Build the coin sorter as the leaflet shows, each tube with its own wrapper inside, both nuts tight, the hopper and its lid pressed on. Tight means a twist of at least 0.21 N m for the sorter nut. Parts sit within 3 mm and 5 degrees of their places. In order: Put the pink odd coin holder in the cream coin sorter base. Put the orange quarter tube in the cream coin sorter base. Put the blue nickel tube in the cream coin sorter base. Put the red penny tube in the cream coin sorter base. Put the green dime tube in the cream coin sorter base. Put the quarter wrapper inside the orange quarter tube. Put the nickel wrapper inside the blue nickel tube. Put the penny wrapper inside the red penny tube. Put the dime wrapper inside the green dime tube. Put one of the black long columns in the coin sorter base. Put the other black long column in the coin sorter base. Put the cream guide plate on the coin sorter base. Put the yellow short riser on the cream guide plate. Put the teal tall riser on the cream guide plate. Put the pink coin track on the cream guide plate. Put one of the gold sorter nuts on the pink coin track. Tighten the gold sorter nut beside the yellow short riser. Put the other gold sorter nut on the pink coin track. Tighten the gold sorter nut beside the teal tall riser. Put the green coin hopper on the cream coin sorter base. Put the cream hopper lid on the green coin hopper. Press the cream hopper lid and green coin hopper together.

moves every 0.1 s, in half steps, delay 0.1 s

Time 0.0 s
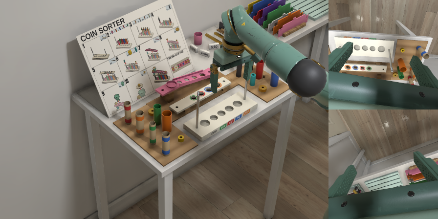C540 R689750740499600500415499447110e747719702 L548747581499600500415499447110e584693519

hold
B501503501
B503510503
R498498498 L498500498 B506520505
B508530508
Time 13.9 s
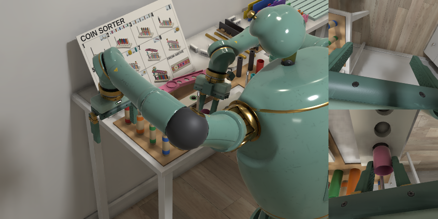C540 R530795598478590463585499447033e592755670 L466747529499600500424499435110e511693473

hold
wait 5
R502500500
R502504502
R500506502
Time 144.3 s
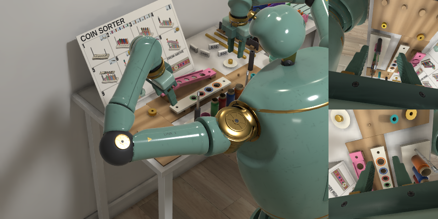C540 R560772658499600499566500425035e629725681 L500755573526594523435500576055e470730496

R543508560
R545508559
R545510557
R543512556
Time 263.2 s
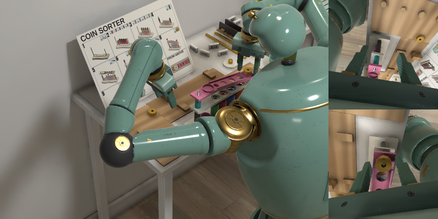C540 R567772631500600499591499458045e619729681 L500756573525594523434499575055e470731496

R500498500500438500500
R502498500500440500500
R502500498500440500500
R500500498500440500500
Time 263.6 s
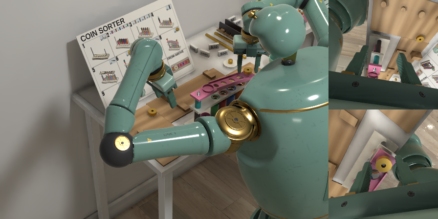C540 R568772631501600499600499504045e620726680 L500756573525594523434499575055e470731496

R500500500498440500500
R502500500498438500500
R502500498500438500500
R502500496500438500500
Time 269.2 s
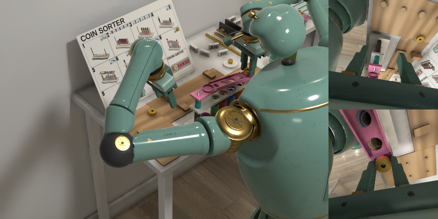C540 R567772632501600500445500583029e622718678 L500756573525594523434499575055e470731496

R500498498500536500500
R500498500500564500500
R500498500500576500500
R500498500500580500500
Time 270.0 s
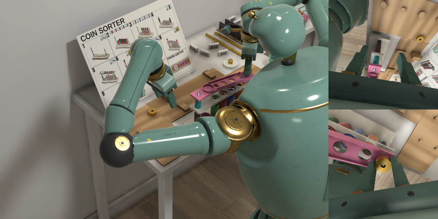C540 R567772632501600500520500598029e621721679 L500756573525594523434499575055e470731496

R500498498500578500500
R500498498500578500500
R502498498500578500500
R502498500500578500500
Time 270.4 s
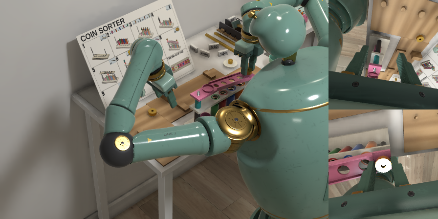C540 R568772632501600499576500565029e621724680 L500756573525594523434499575055e470731496

R502498500500578500500
R502498498500578500500
R502498498500580498500
R502498498500580498500
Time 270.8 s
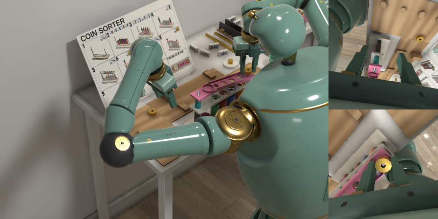C540 R568772631500600499598500518029e620727681 L500756573525594523434499575055e470731496

R502498500500578500500
R502498500500578500500
R502498500500578500500
R500498500500578500500
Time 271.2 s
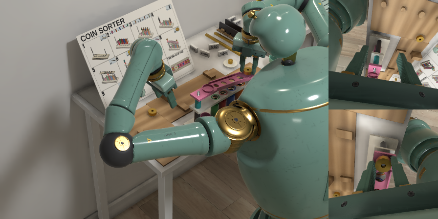C540 R567772631500600499591499459029e619730681 L500756573525594523434499575055e470731496

R500498500500570500500
R500498500500542500500
hold
hold
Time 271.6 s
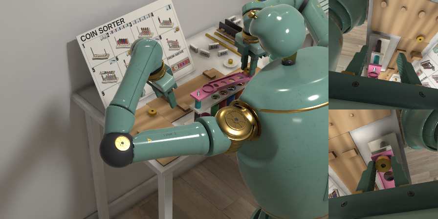C540 R567772631499600499556499417029e618733681 L500756573525594523434499575055e470731496

R500500500500500500516
hold
hold
hold
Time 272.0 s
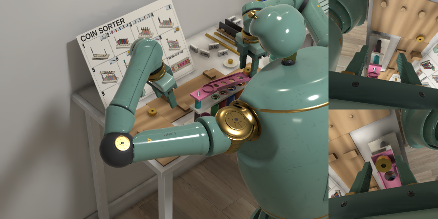C540 R567772631499600499555499416045e618733681 L500756573525594523434499575055e470731496

R502498498
hold
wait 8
R502500500500494500500
R500500500500472500500
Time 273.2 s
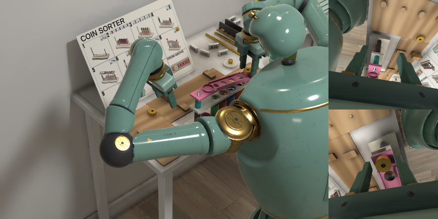C540 R567772631499600499555499416045e618733681 L500756573525594523434499575055e470731496

R500498500500450500500
R500498498500440500500
R502500498500438500500
R502500500500440500500
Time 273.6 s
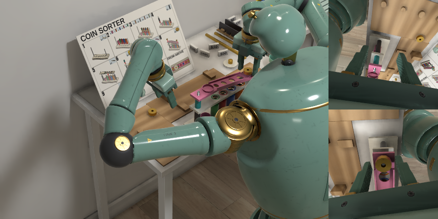C540 R567772631500600498582499443045e619731681 L500756573525594523434499575055e470731496

R500498500500440502500
R500498498500440500500
R502498498500440500500
R502500498498438500500
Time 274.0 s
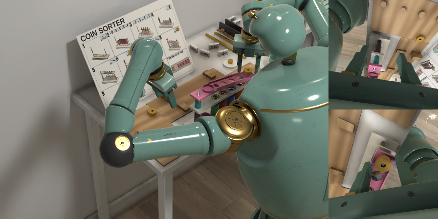C540 R567772631501600499599499485045e619728681 L500756573525594523434499575055e470731496

R502500498498438500500
R500500498500440500500
R500500498500440500500
R500500498500438500500
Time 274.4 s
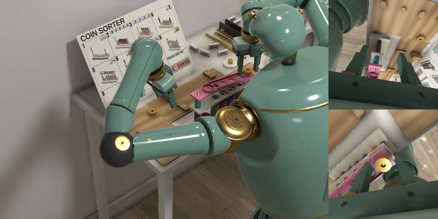C540 R568772631501600498595499531045e620726680 L500756573525594523434499575055e470731496

R502500498500438500500
R502500498500440500500
R502500500500440500500
R502498500500440500500
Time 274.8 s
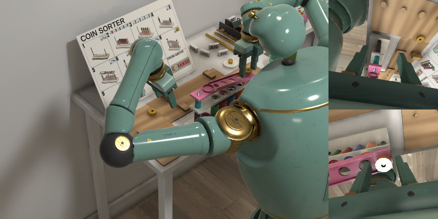C540 R568772631502600499571500571045e620724680 L500756573525594523434499575055e470731496

R502498500500440500500
R500498500500438500500
R500500500498438500500
R502500500498440500500
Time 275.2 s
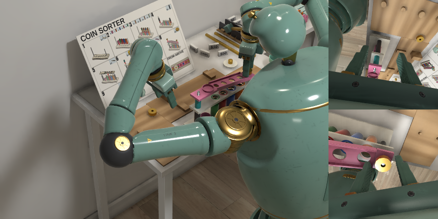C540 R568772632502600500531500595045e621722679 L500756573525594523434499575055e470731496

R502498500500440500500
R502498498500440502500
R502500498500440502500
R502500500500440500500
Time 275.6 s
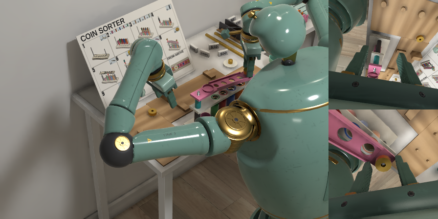C540 R568772632502600500485500599045e621720679 L500756573525594523434499575055e470731496

R500498500500440500500
R500498500500444500500
R500500498500468500500
R500500498500490500500
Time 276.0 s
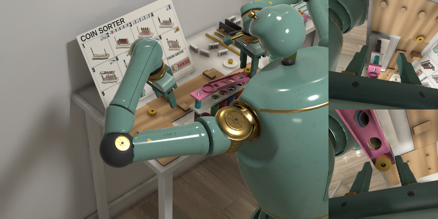C540 R568772632502600501449500586045e622718679 L500756573525594523434499575055e470731496

hold
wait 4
R500498500500500500497
hold
R500500500500500500497
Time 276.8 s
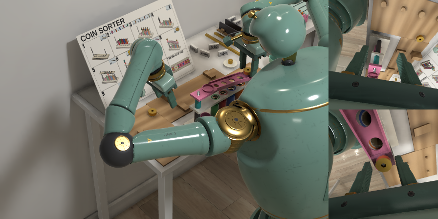C540 R567772632502600501445500583043e621718678 L500756573525594523434499575055e470731496

R502500500
R502500500500500500497
hold
R500498500500500500497
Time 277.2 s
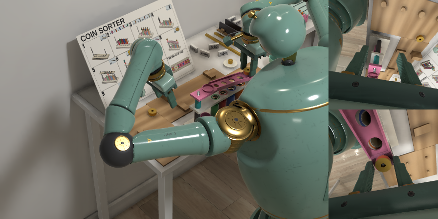C540 R567772632502600501445500583037e621718679 L500756573525594523434499575055e470731496

hold
R502500500500500500497
R502500498
R500500498500500500497
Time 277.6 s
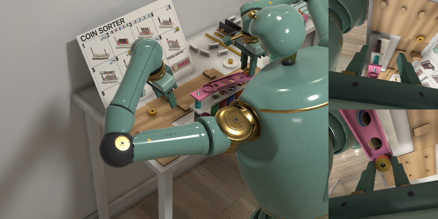C540 R567772632502600501445500583031e622718679 L500756573525594523434499575055e470731496

hold
R500498500500500500497
hold
hold
hold
R500498500500500500497
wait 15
R502498498500506500500
R502498498500530500500
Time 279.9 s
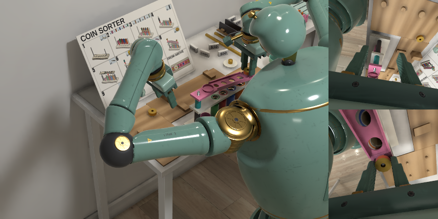C540 R567772632502600501445500583029e621718678 L500756573525594523434499575055e470731496

R502498498500552500500
R502498498500562500500
R500498498500562500500
R500498498500562500500
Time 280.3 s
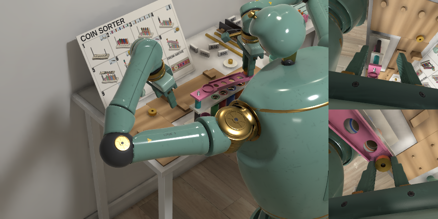C540 R568772632502600500475500597029e621720679 L500756573525594523434499575055e470731496

R500498500500564500500
R502498500500564500500
R502498498502562500500
R500498498502556500500
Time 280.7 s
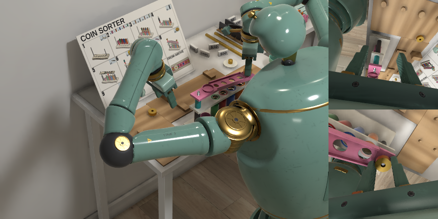C540 R568772632502600499517500599029e621722680 L500756573525594523434499575055e470731496

R500498498500534500500
hold
hold
R502498500500500500516
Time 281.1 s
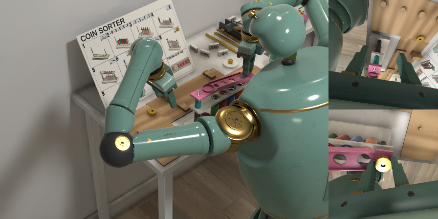C540 R568772632502600499548500588029e621723680 L500756573525594523434499575055e470731496

hold
hold
R500500498
hold
hold
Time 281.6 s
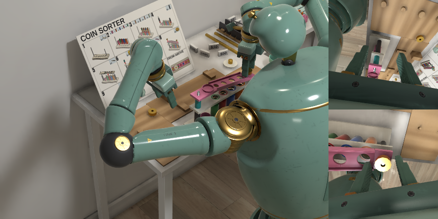C540 R568772632502600499548500588045e621723680 L500756573525594523434499575055e470731496

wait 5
R500500500500500500497
hold
R502500500500500500497
hold
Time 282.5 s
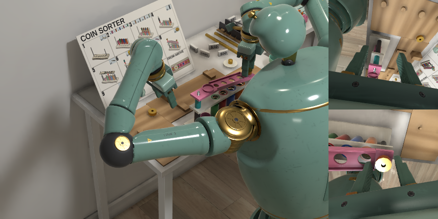C540 R568772632502600499548500588042e621723680 L500756573525594523434499575055e470731496

R502500500500500500497
hold
R500498500500500500497
hold
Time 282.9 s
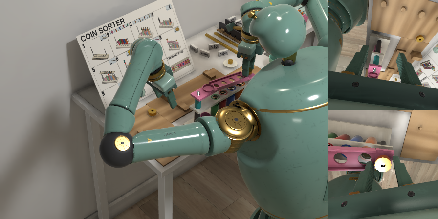C540 R568772632502600499548500588037e621723680 L500756573525594523434499575055e470731496

R500498498500500500497
hold
R502500500500500500497
hold
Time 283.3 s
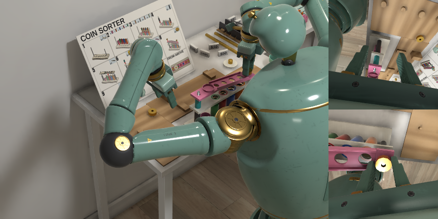C540 R568772632502600499548500588031e621723680 L500756573525594523434499575055e470731496

hold
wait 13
R500498498500502500500
R500498498500514500500
R500498498500524500500
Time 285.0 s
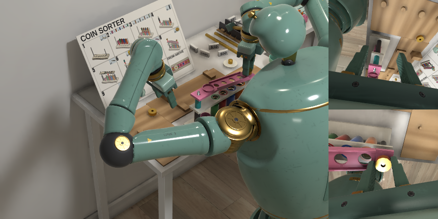C540 R568772632502600499550500587030e621723680 L500756573525594523434499575055e470731496

R502498500502530500500
R502498500502532500500
R500498500500530500500
R500500500500530500500
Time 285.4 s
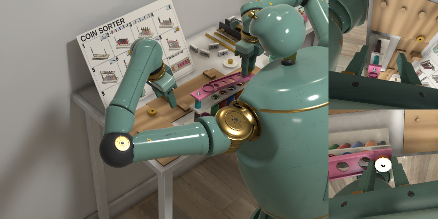C540 R568772631502600499566499575030e620723680 L500756573525594523434499575055e470731496

R500500500500530500500
R500500500500530500500
R500498500500532500500
R500498500502530500500
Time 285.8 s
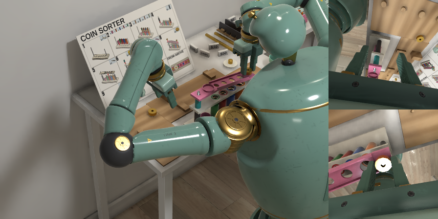C540 R568772631502600498583499556030e620725680 L500756573525594523434499575055e470731496

R500498500502530500500
R500498500500530500500
R500498500500530500500
R500498500500530500500
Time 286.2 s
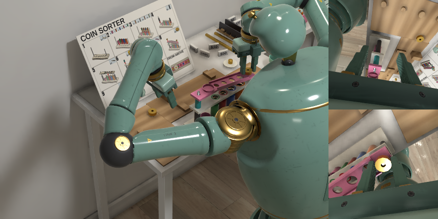C540 R568772631502600498594499535030e620726680 L500756573525594523434499575055e470731496

R502498500500530500500
R502498498502530500500
R502498498502530500500
R500500498500528500500
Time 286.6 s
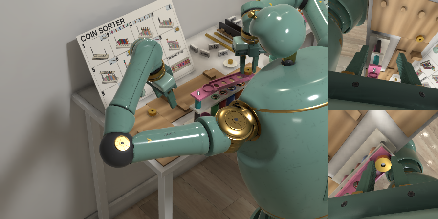C540 R568772631502600499599499513030e620727680 L500756573525594523434499575055e470731496

R500500500500516500500
hold
hold
R502500500500506500500
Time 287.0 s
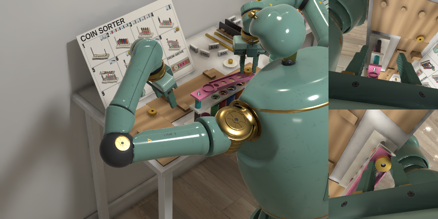C540 R568772631501600499600499503030e619727680 L500756573525594523434499575055e470731496

R502500498500528500500
R502500498500550498500
R500498498500560498500
R500498500500562500500
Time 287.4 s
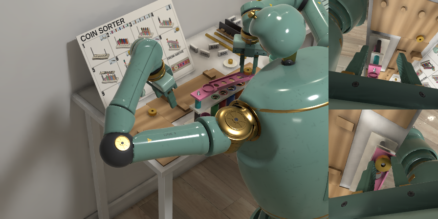C540 R568772631502600498597498477030e619728681 L500756573525594523434499575055e470731496

R500498500502562500500
R502498500502560498500
R500500498500560500500
R500500498500560500500
